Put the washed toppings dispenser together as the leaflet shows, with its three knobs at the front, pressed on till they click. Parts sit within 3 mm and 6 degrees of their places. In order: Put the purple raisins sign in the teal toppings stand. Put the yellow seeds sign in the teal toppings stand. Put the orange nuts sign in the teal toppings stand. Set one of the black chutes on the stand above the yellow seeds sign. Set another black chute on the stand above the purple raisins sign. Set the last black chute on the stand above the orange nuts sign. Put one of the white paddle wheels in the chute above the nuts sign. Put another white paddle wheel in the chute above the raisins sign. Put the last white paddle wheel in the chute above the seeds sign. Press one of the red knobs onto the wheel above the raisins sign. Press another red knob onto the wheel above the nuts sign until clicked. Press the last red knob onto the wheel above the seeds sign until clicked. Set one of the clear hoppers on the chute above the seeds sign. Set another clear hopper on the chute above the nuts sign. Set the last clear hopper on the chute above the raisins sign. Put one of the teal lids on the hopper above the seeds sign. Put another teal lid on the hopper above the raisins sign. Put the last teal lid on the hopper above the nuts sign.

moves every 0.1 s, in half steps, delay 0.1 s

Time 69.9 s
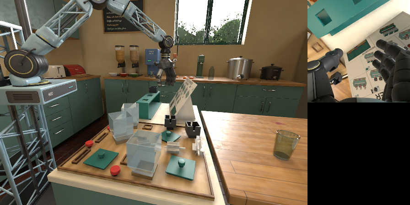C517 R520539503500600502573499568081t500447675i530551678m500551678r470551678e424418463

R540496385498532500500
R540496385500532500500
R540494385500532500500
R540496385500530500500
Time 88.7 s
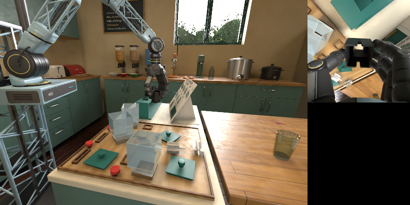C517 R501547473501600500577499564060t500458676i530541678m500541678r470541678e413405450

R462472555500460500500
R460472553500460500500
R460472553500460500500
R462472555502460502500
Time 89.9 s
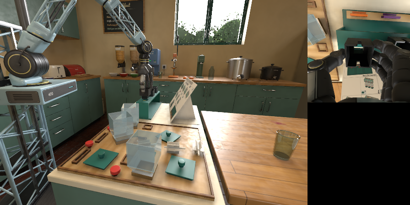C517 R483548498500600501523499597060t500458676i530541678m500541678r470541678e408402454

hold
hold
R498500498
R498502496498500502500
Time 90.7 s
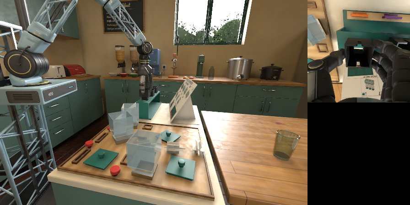C517 R483549497499600500524500597060t500458676i530541678m500541678r470541678e409403454

R500518500
R500520500
R500522500
R500520500
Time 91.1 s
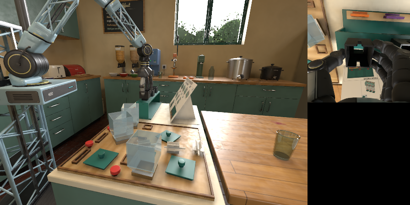C517 R483553497499600500524500597060t500458675i530541678m500541678r470541678e411404455

R498514500
R498508500e501502508
R500504500
hold
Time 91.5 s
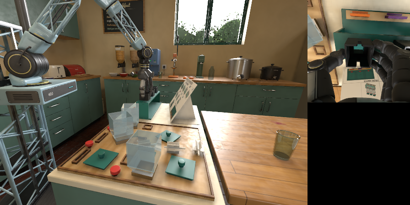C517 R483556497499600500524500597060t500458675i530541678m500541678r470541678e412406456

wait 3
Rt500514497i500492499m500492499r500492499
Rt500499500i500499500m500499500r500499500
Ri500501500m500501500r500501500
hold
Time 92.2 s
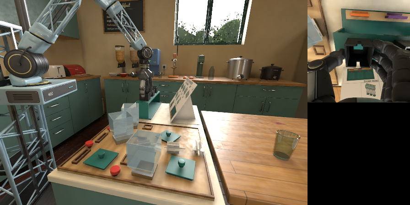C517 R483556497499600500524500597061t500457676i530541678m500541678r470541678e412406456

Rt500501500i500501500m500501500r500501500
Rt500500499i500501500m500501500r500501500
Rt500496500i500505500m500505500r500505500
Rt500492500i500508500m500508500r500508500
Ri500505500m500506500r500505500
Rt500496500m500502500
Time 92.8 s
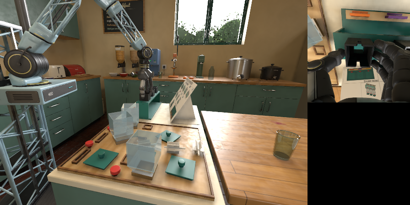C517 R483556497499600500524500597071t500452676i530547678m500547678r470547678e412406456

hold
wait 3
R498482500
R498464500
R500454500
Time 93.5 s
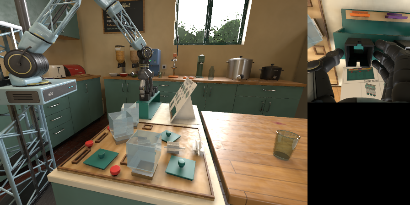C517 R483556497499600500524500597077t500449676i530549678m500549678r470549678e412405456

R500460500
R502476500
hold
hold
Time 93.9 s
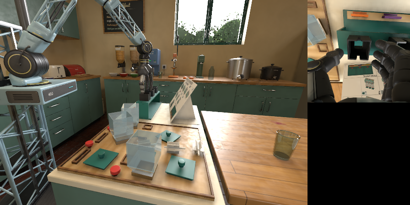C517 R483548497500600501524500597077t500449676i530549678m500549678r470549678e407402454

hold
Rt500498501i500504501m500502501r500504501
Rt500488504i500518501m500512503r500517501
Rt500477504i500548495m500526503r500548495
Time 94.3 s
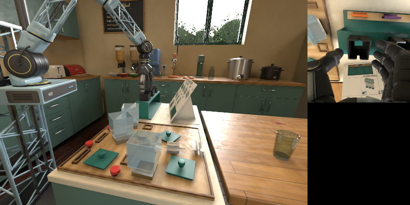C517 R483548497499600500524500597080t500447676i530551679m500551679r470551679e408402454

Rt500467501i500561485m500530501r500561485
Rt500472498i500549482m500529497r500549482
hold
Rt500490497i500512492r500512492
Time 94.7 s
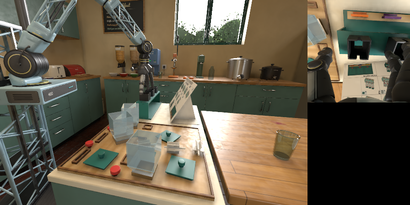C517 R483548497499600500524500597147t500415678i530613665m500585680r470613666e408402454

Rt500494498i500508494r500507495
Ri500506495r500506496
R503486492t500501499m500497500r500504497
R512462479t500506500m500493500
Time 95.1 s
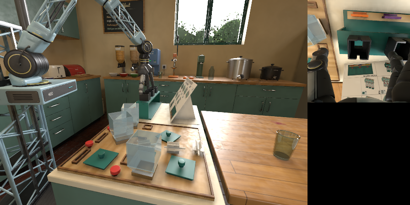C517 R483548497499600500524500597152t500408676i530623658m500590678r470623658e408402454

R527460452t500509500m500491500
R544484423t500510499m500490499
R553514403t500510499m500490499
R557524396t500508500m500490500
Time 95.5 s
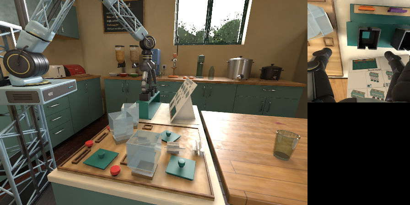C517 R489543486499600501524500597136t500419676i530624657m500578678r470625657e407401450

R557522396t500507500m500490500
R557522398500502498500t500506500m500495500
R557522398t500507500m500495500
R555524398t500501500m500498500
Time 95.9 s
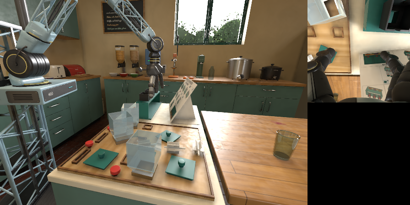C517 R501547466499600501524499597117t500427676i530624657m500568678r470625657e414405441

R557522398t500503501i500497503m500486501r500498501
R557522400t500498499i500501500m500499500r500500499
R555522400t500502499m500501500r500501499
R555522400t500501500i500501499m500502500
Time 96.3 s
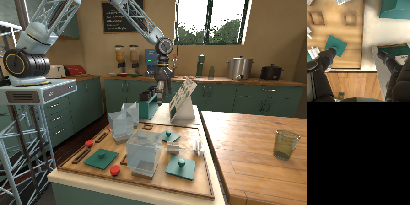C517 R512552445499600501524499597109t500429676i530625657m500561679r470623658e421411432

R555524398t500504500m500502500
R555524398500502498500
R557522400i500503497
R557522400i500503497
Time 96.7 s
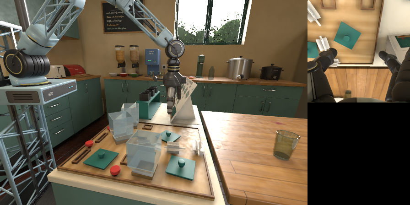C517 R524556425500600502525498597109t500432676i530622659m500564678r470625657e429420422

R557522400
R555524398
R555522398
R555524400
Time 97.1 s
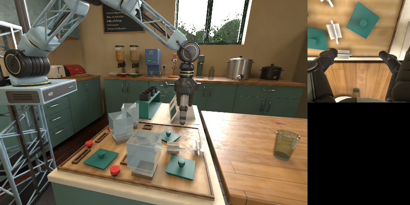C517 R536561405500600502525498597109t500432676i530622659m500564678r470625657e436431412

R553534407500500498500
R546550419
R532564442
R518570467
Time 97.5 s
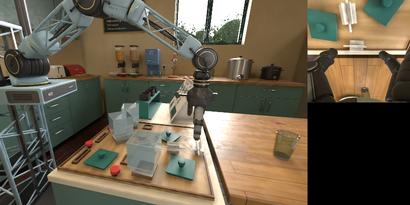C517 R546569387500600503525498597109t500432676i530622659m500564678r470625657e443446402

R507556488
R502530498
hold
hold
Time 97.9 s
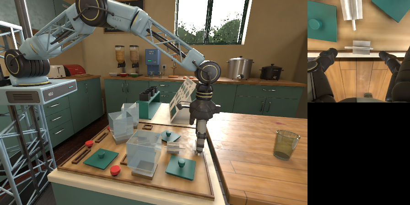C517 R547578384500600502525498597109t500432676i530622659m500564678r470625657e447454399

hold
R502516502
R504530504
R504540504
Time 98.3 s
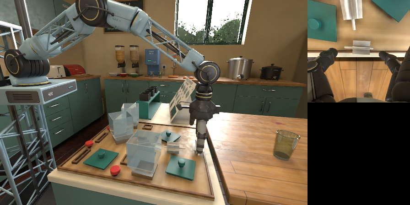C517 R548580384501600502525498597109t500432676i530622659m500564678r470625657e447455400

R502536502
R500534500
R500530500
R500520500
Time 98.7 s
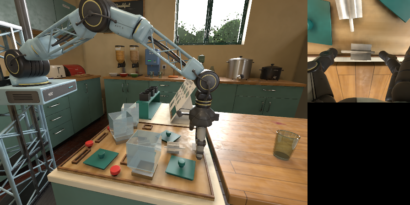C517 R548587385500600502525498597109t500432676i530622659m500564678r470625657e449459400

hold
hold
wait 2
Rt500503500i500503498m500498500
Rt500507500m500494500
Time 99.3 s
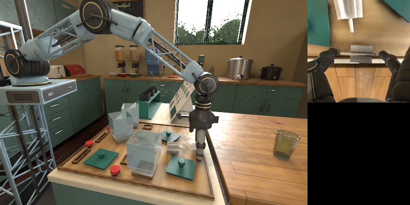C517 R548589385501600502525498597109t500432676i530622659m500564678r470625657e449461399

Rt500510500m500491500
Rt500510500m500489500
Rt500508500m500489500
Rt500506500m500496500
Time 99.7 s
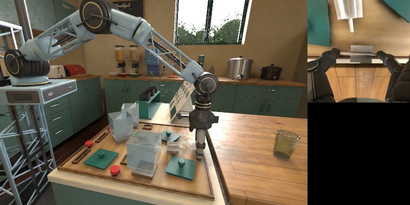C517 R548589385501600502525498597092t500441676i530624657m500556678r470625657e449461399

Rt500496500i500499501r500499501
Rt500499500i500495505m500492499r500495504
Rt500503500i500493506m500488499r500493506
Rt500505500i500493506m500490499r500493506
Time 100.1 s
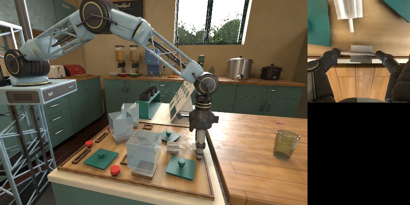C517 R548589385501600502525498597090t500440676i530623658m500554678r470623658e449461399

Rt500511500i500492506m500488499r500492506
Ri500492506r500492506
R500490500i500492506r500492506
R500470500t500509500i500492505m500487499r500492505
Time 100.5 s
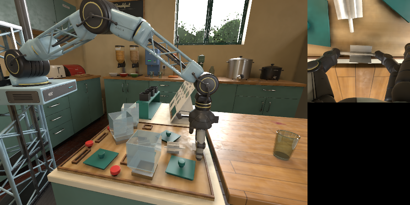C517 R548589385501600502525498597088t500440676i530614666m500552678r470614666e449461399

R500452500i500492505r500492505
R498448500
R500462500i500494503r500493504
R500480500
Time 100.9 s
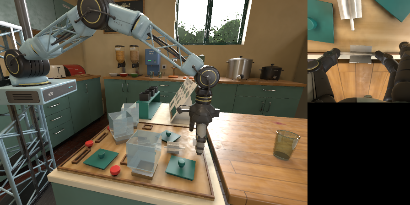C517 R548581385501600502525498597088t500441676i530605672m500552678r470605672e448456400

Ri500496502
R500500500i500496502r500497501
hold
R500496502500502500500i500497501r500498501
R493470512500506500500i500497501r500497501
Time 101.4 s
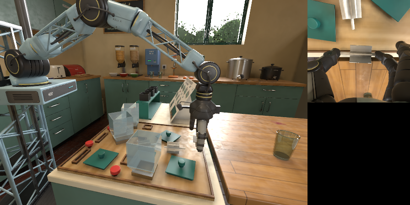C517 R548579385501600502525498597088t500441676i530598675m500552678r470598675e447455400

R484444527500510500500
R468436556500520500500e473424542
R454452581500530500500
R445464598500538500500
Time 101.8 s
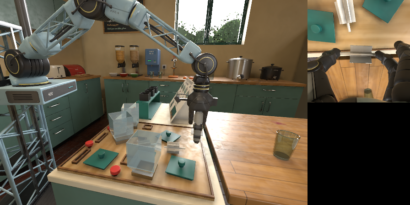C517 R545571390501600502532498595088t500441676i530595676m500552678r470595676e444446404

R441466600500540500500
R441468598500538502500
R443468600502538502500
R445468600502538502500
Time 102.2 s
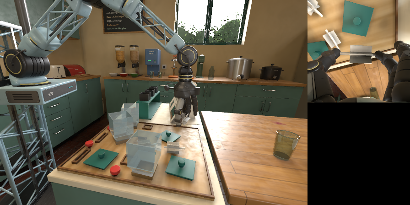C517 R533564410502600501556498583088t500441676i530595676m500552678r470595676e437430417

R443468600500538502500
R443470600500538502500
R443470600500538502500
R443468598500538500500
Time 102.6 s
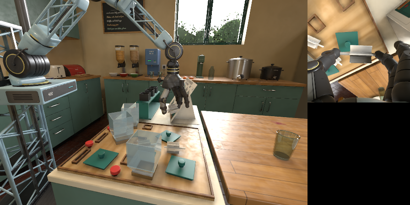C517 R522558430502600501577498564088t500441676i530595676m500552678r470595676e429418431

R443468600500538500500
R441468602502538502500
R443468600502538502500
R443468598500538502500
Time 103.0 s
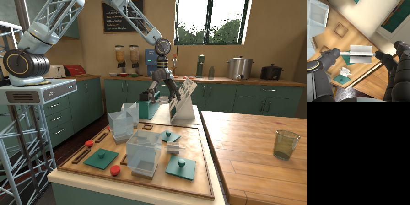C517 R508551452502600500593498538088t500441676i530595676m500552678r470595676e416407448

R443468600500538502500
R443470600500538502500
R443470600500538500500
R443470600500538500500
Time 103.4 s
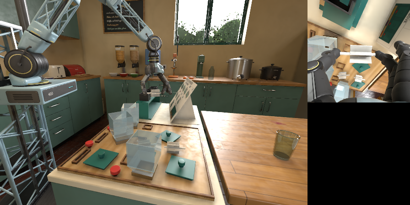C517 R498545470502600499599498515088t500441676i530595676m500552678r470595676e408403456

R441470600500538502500
R443474598500538502500
R447486593500534502500
R466518562500522500500
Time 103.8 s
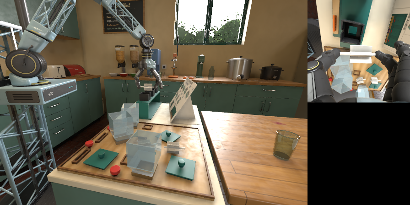C517 R487539489501600498599498487088t500441676i530595676m500552678r470595676e398399466

R486544527500510500500
R498542502
R500518500
hold
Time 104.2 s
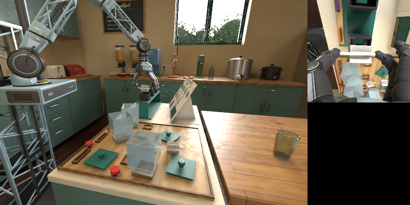C517 R482545498501600498597499477088t500441676i530595676m500552678r470595676e398400471

hold
hold
R500502500502500502500
R500504500
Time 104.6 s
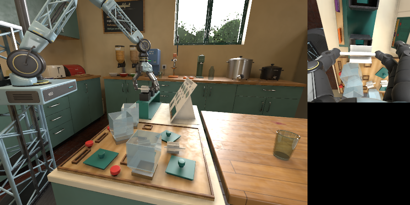C517 R482545498501600498597498477088t500441676i530595676m500552678r470595676e398400471

R502510498
R500512500
R500516500
R500518500
